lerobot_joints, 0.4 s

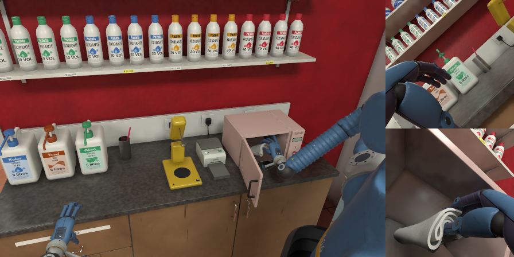R joints 47 95 -98 118 -34 -90 147, 455 -786 941, 63 -59 -51, 20 -51 84, 7, tips 20 43 146, 27 66 146, 7 64 146, -11 121 136. L joints 40 20 -26 66 109 -45 -76, 938 119 926, 42 -64 -65, -35 54 -76, 116, tips 15 27 139, 23 -111 142, 6 -111 142, -10 -112 137. Torso joints 474. Camera 176 569 1821, 42 -76 -50, -87 -49 3
{"right_j1.pos": 47.5, "right_j2.pos": 95.5, "right_j3.pos": -98.2, "right_j4.pos": 118.1, "right_j5.pos": -33.8, "right_j6.pos": -90.4, "right_j7.pos": 147.4, "right_grip.pos": 6, "right_thumb_x.pos": 19.5, "right_thumb_y.pos": 43.3, "right_thumb_z.pos": 146.0, "right_index_x.pos": 27.2, "right_index_y.pos": 66.2, "right_index_z.pos": 145.9, "right_middle_x.pos": 7.1, "right_middle_y.pos": 64.3, "right_middle_z.pos": 146.1, "right_ring_x.pos": -11.5, "right_ring_y.pos": 121.0, "right_ring_z.pos": 136.3, "left_j1.pos": 40.1, "left_j2.pos": 20.1, "left_j3.pos": -25.6, "left_j4.pos": 65.9, "left_j5.pos": 109.1, "left_j6.pos": -44.8, "left_j7.pos": -76.1, "left_grip.pos": 100, "left_thumb_x.pos": 15.2, "left_thumb_y.pos": 26.8, "left_thumb_z.pos": 138.8, "left_index_x.pos": 23.0, "left_index_y.pos": -110.9, "left_index_z.pos": 142.2, "left_middle_x.pos": 6.0, "left_middle_y.pos": -110.9, "left_middle_z.pos": 142.1, "left_ring_x.pos": -10.5, "left_ring_y.pos": -111.6, "left_ring_z.pos": 137.4, "t1.pos": 474.4}

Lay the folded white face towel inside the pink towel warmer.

{"right_j1.pos": 47.6, "right_j2.pos": 95.1, "right_j3.pos": -97.9, "right_j4.pos": 117.0, "right_j5.pos": -33.6, "right_j6.pos": -89.7, "right_j7.pos": 147.5, "right_grip.pos": 0, "right_thumb_x.pos": 21.2, "right_thumb_y.pos": 50.7, "right_thumb_z.pos": 144.7, "right_index_x.pos": 25.5, "right_index_y.pos": 62.1, "right_index_z.pos": 144.9, "right_middle_x.pos": 6.7, "right_middle_y.pos": 60.1, "right_middle_z.pos": 144.4, "right_ring_x.pos": -11.5, "right_ring_y.pos": 121.0, "right_ring_z.pos": 136.2, "left_j1.pos": 40.1, "left_j2.pos": 20.1, "left_j3.pos": -25.6, "left_j4.pos": 66.0, "left_j5.pos": 109.1, "left_j6.pos": -44.8, "left_j7.pos": -76.1, "left_grip.pos": 100, "left_thumb_x.pos": 15.2, "left_thumb_y.pos": 26.8, "left_thumb_z.pos": 138.8, "left_index_x.pos": 23.0, "left_index_y.pos": -110.9, "left_index_z.pos": 142.2, "left_middle_x.pos": 6.0, "left_middle_y.pos": -110.9, "left_middle_z.pos": 142.1, "left_ring_x.pos": -10.5, "left_ring_y.pos": -111.6, "left_ring_z.pos": 137.4, "t1.pos": 474.4}
